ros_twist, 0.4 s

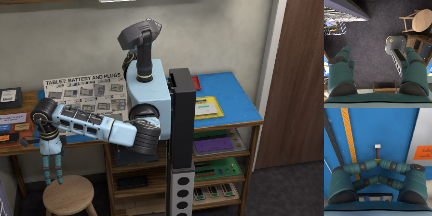R 82 -588 853, 0 0 -100, -5 100 0, 2, tips 19 -9 109, 19 9 109, -19 6 107, -19 -6 107. L 387 409 1288, 0 0 -100, 0 -100 0, 112, tips 19 66 131, 19 -66 131, -19 -66 131, -19 66 131. Base. Camera 177 1414 2227, -11 -80 -59, -99 13 1

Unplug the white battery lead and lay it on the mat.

right_twist: {linear: {x: 0.002, y: 0.000, z: 0.000}, angular: {x: 0.00, y: 0.00, z: 0.00}}
right_gripper: {position: 0.000}
right_thumb: {thumb_x: 0.000, thumb_y: 0.000, thumb_z: 0.000}
right_index: {index_x: 0.000, index_y: 0.000, index_z: 0.000}
right_middle: {middle_x: 0.000, middle_y: 0.000, middle_z: 0.000}
right_ring: {ring_x: 0.000, ring_y: 0.000, ring_z: 0.000}
left_twist: {linear: {x: 0.000, y: 0.000, z: 0.000}, angular: {x: 0.00, y: 0.00, z: 0.00}}
left_gripper: {position: 0.112}
left_thumb: {thumb_x: 0.000, thumb_y: 0.000, thumb_z: 0.000}
left_index: {index_x: 0.000, index_y: 0.000, index_z: 0.000}
left_middle: {middle_x: 0.000, middle_y: 0.000, middle_z: 0.000}
left_ring: {ring_x: 0.000, ring_y: 0.000, ring_z: 0.000}
cmd_vel: {linear: {x: 0.000, y: 0.000}, angular: {z: 0.000}}
